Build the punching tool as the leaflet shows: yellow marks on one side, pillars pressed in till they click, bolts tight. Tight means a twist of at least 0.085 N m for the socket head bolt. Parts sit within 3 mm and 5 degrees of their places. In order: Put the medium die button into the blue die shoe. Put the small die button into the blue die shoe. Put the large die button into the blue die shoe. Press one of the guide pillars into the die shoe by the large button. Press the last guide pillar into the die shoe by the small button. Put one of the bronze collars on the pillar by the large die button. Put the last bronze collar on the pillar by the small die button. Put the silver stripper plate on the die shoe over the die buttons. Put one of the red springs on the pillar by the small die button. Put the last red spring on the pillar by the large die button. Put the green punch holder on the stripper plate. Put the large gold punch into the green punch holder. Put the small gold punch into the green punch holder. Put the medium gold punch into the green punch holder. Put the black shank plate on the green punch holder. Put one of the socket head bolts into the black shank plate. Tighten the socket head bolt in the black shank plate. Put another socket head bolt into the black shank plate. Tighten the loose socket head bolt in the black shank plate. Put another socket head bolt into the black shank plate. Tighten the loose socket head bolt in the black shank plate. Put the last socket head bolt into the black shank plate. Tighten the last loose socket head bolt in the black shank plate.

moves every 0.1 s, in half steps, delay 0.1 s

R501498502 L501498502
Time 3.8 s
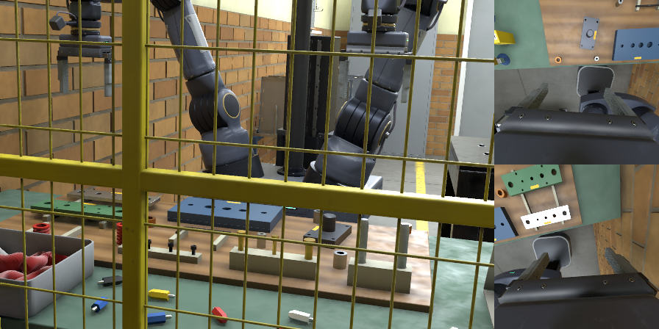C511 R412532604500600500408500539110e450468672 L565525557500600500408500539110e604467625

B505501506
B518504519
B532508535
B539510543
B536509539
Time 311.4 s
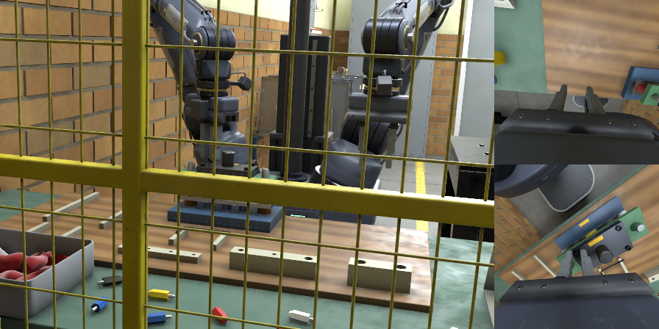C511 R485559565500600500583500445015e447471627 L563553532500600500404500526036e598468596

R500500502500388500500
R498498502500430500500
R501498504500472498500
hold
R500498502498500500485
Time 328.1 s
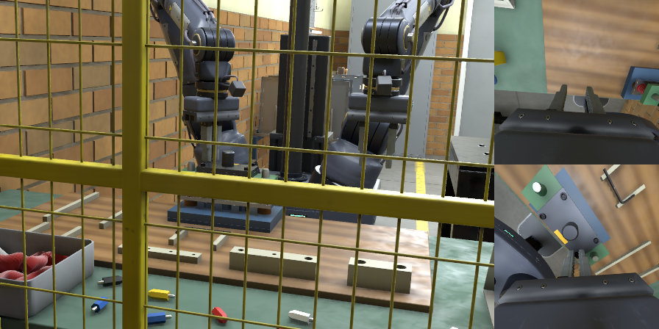C511 R485560565500600500418500443009e453468629 L563553532500600500404500526036e598468596

R500500502500618500500
R500500502500620500500
R500500502500616500500
R500500502500616500500
R500500502500616500500
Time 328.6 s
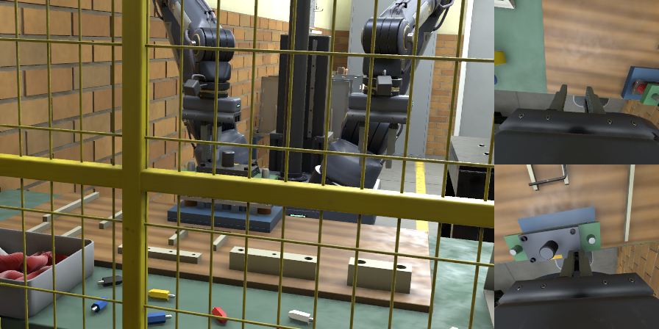C511 R485560565500600500414500551009e457467630 L563553532500600500404500526036e598468596

R500500502498618500500
R500500502498618500500
R500500502500616500500
R500500502500618498500
R500500502500616500500
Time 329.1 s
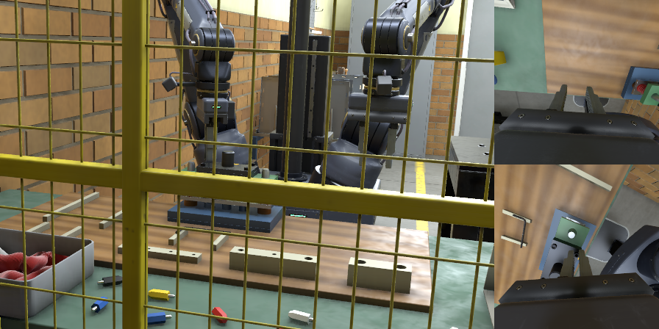C511 R485560565500600500499500600009e459466630 L563553532500600500404500526036e598468596

R500500502500618500500
R500500502500608500514
R500500502498572500507
hold
hold
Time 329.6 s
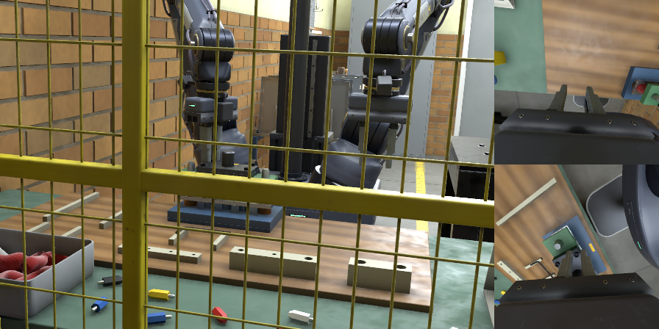C511 R485560565500600500567500574023e462465631 L563553532500600500404500526036e598468596

R500498502500500500500
hold
hold
hold
R500500502500454500500
R500500502500408500500
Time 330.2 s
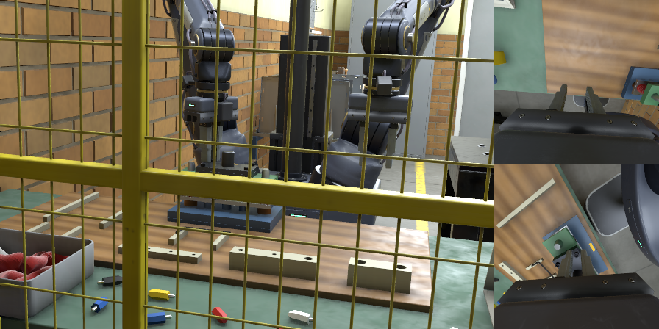C511 R485560565500600500565500576016e461465631 L563553532500600500404500526036e598468596

R498498502500386500500
R498498502500384500500
R500498502500384500500
R500500502500382500500
R500500502500384500500
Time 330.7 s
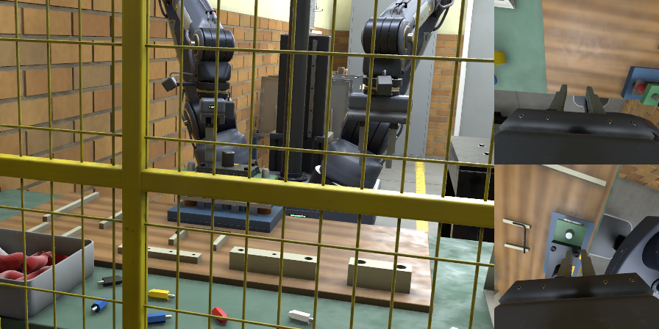C511 R485560565500600500471500596016e458466630 L563553532500600500404500526036e598468596

R500500502500382500500
R500498502500380500500
R498498502500380500500
R498498502500384500500
R500500502500384500500
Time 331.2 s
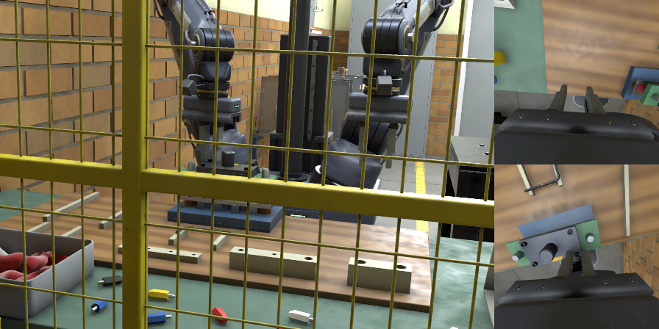C511 R485560565500600500403500524016e455467630 L563553532500600500404500526036e598468596

R500500502500382500500
R500498502500382500500
R500498502500384500500
R500498502500380500500
R500500502498380500500
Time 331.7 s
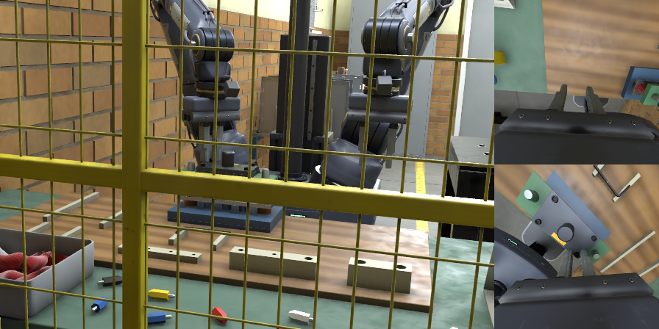C511 R485560565500600500430500429016e453468629 L563553532500600500404500526036e598468596

R500500502498382500500
R500500502500384500500
R500498502500382502500
R500498500500384500500
R500498502500382500500
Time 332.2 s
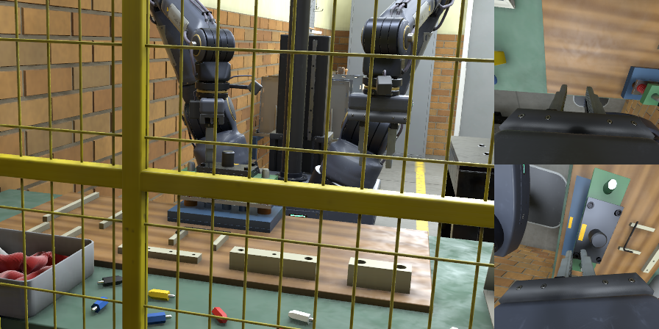C511 R485560565500600500526500404016e450470627 L563553532500600500404500526036e598468596

R500500502500382500500
R500500502498382500500
R500500502500384500500
R500498502500392500500
R500498502500428500500
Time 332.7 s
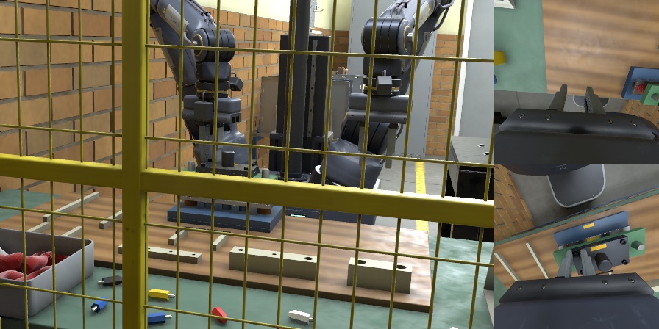C511 R485560565500600500596500473016e446471626 L563553532500600500404500526036e598468596

hold
R500500502500494500500
R500500502500500500484
hold
hold
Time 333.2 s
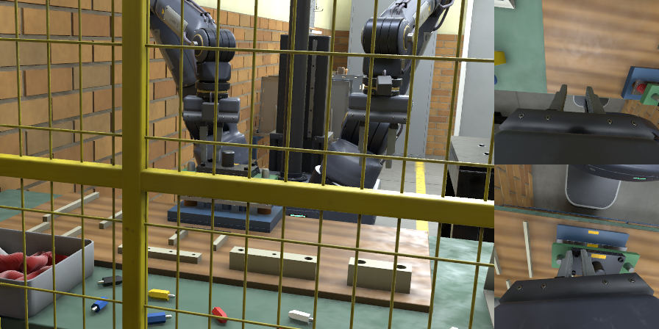C511 R485560565500600500600500495016e446472626 L563553532500600500404500526036e598468596

R500498502
hold
hold
R500498502500544500500
R500498502500590500500
R500498502498614500500
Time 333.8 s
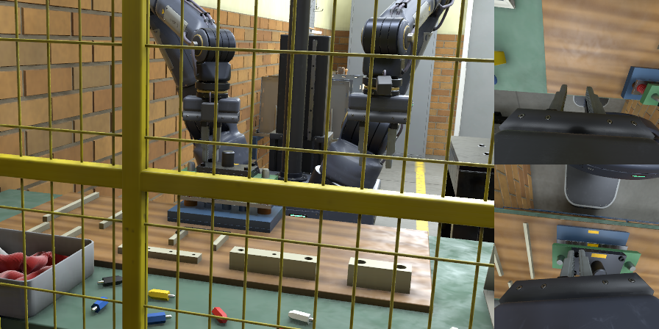C511 R485560565500600500597500475009e447471626 L563553532500600500404500526036e598468596

R500498502498618500500
R500498502500618500500
R500498502500616498500
R500498502500618498500
R500498502500616500500
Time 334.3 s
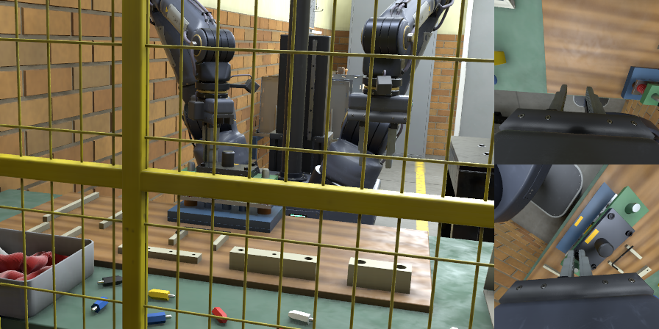C511 R485560565500600500528500404009e450469628 L563553532500600500404500526036e598468596

R500498502500618500500
R500498502500620500500
R500498502500618500500
R500498502500616500500
R500498502500618500500
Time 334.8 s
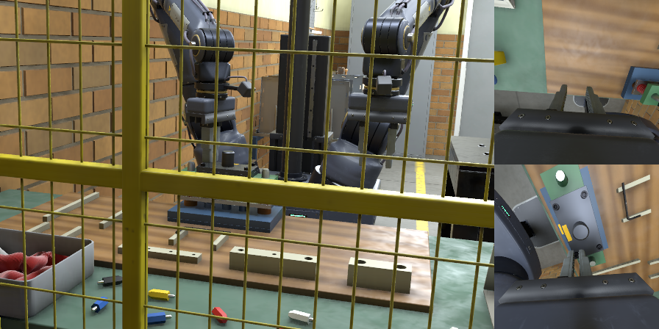C511 R485560565500600500432500427009e453468629 L563553532500600500404500526036e598468596

R500498502500616500500
R500498502500620500500
R500498502500620500500
R500498500500618500500
R500498500500618500500
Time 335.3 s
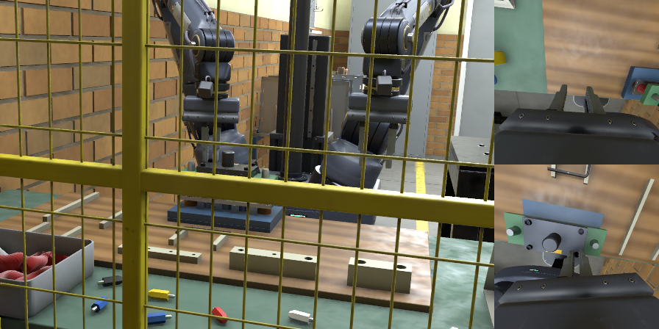C511 R485560565500600500402500522009e456467629 L563553532500600500404500526036e598468596

R500498502500616500500
R500498502498616500500
R500498502498616500500
R500498502500618500500
R500498502500620500500
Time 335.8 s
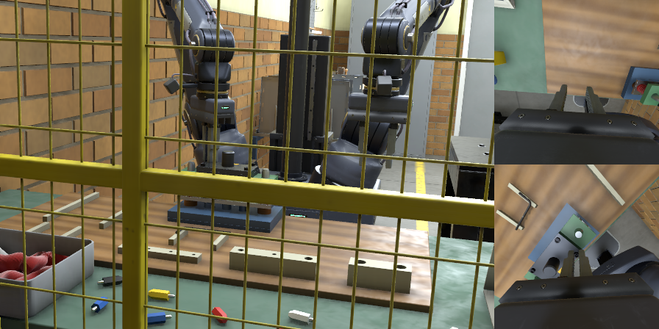C511 R485560565500600500469500595008e460466630 L563553532500600500404500526036e598468596

R500498502500618500500
R500498502500618500500
R500498502500612500514
R500498502498572500506
hold
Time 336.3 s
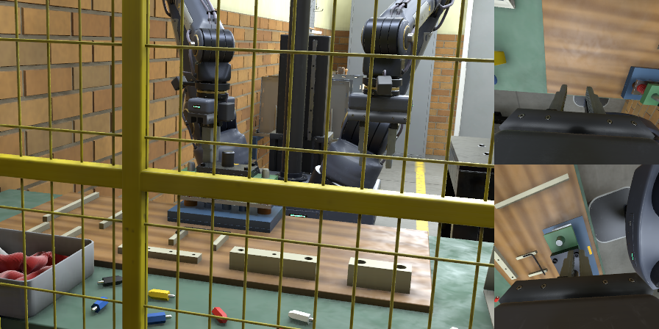C511 R485560565500600501556500583009e462465631 L563553532500600500404500526036e598468596

hold
R500498502500500500500
hold
hold
hold
R498484502500502500500
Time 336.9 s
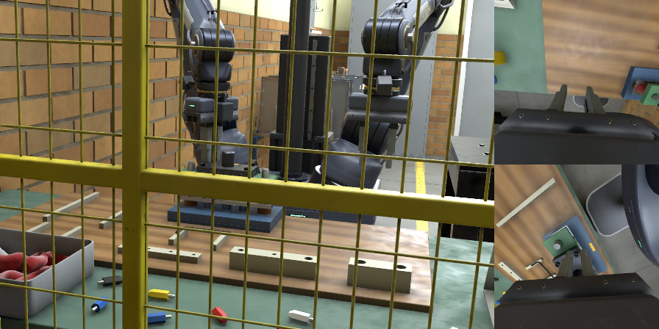C511 R485560565500600500566500575015e462465631 L563553532500600500404500526036e598468596

R498468502500500500500
R496452503500488500500
R490444503500474500500
R478442503500464500500
R468448503500460500500
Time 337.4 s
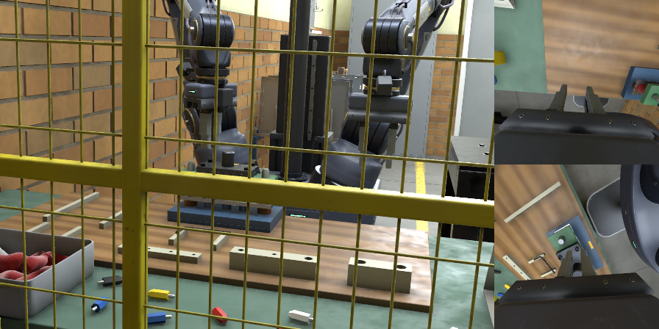C511 R484550565500600500558500581015e460465636 L563553532500600500404500526036e598468596

R460454504500460500500
R454462503500462500500
R448466504500460500500
R446472504500460500500
R444476505500460502500
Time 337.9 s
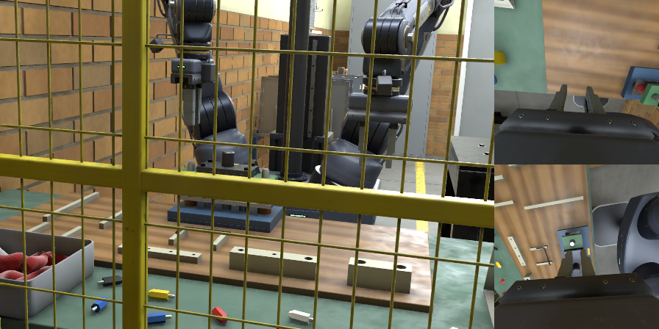C511 R472540566500600500525500597015e456465642 L563553532500600500404500526036e598468596

R444480503500462502500
R442482503500462500500
R440486503500460500500
R440490505500460500500
R440494503500460502500
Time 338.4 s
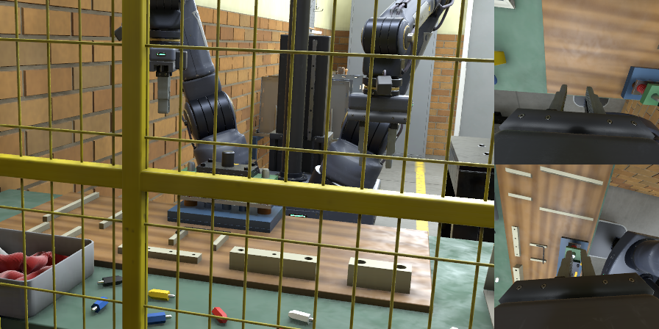C511 R457535566500600500490500600015e454466644 L563553532500600500404500526036e598468596

R444504503500462502500
R448512504500464500500
R466514503500474500500
R484512502500484500500
R496508503
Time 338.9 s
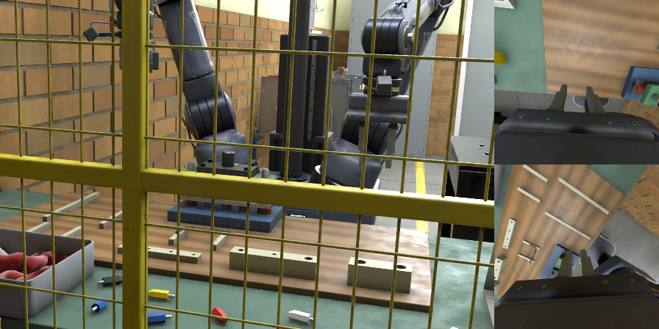C511 R445537566500600500463500593015e453466643 L563553532500600500404500526036e598468596

hold
hold
hold
hold
hold
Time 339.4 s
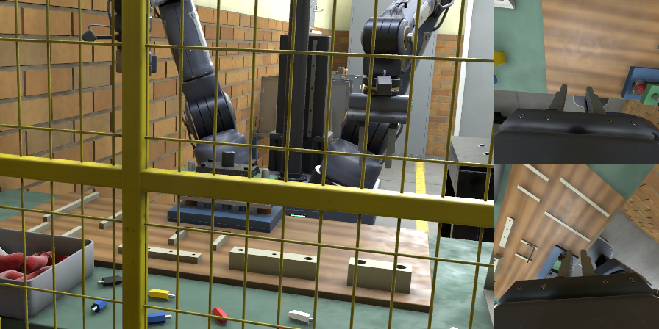C511 R445538567500600500461500592015e453466643 L563553532500600500404500526036e598468596

hold
hold
hold
hold
hold
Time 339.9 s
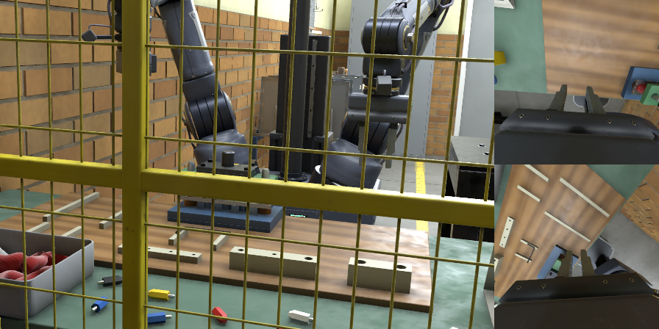C511 R445538567500600500461500592015e453466643 L563553532500600500404500526036e598468596

done
